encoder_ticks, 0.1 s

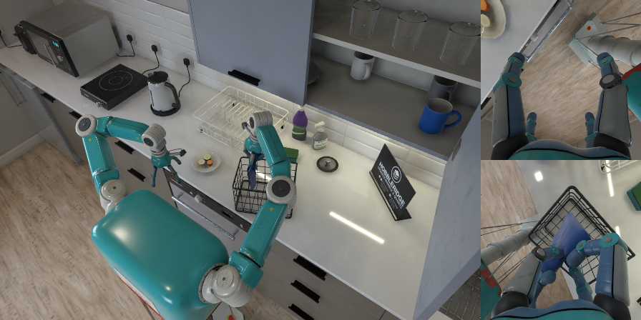R joints 105 20 -70 52 -72 94 -59, 518 18 284, -4 19 -98, 42 -89 -19, 5, tips 0 -3 120, 19 0 91, 0 15 122, -19 0 91. L joints 83 87 -52 141 -63 94 -14, 271 277 244, 0 0 -100, 0 -100 0, 126, tips 0 73 123, 73 0 123, 0 -73 123, -73 0 123. Torso joints 519. Camera -227 -597 1326, 50 46 -74, 62 -78 -6
3247,2280,1255,2644,1231,3113,1381,5,0,-3,120,19,0,91,0,15,122,-19,0,91,2990,3034,1454,3649,1336,3121,1887,126,0,73,123,73,0,123,0,-73,123,-73,0,123,519

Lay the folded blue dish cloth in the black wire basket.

3209,2253,1246,2656,1225,3077,1400,0,0,7,113,19,0,91,0,0,114,-19,0,91,2990,3034,1454,3649,1336,3121,1887,126,0,73,123,73,0,123,0,-73,123,-73,0,123,519
